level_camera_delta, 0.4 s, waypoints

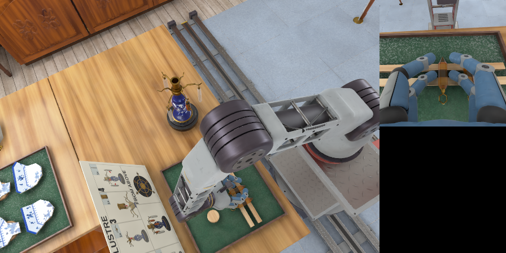R 88 995 246, 68 64 35, 45 0 -89, 23, tips 18 -19 147, 18 19 146, -18 19 147, -18 -19 147. Base. Camera 1037, -7 89 44, 100 8 0

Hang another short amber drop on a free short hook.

R500501500500500500491t500506500i500495500m500495500r500505500 B500500500
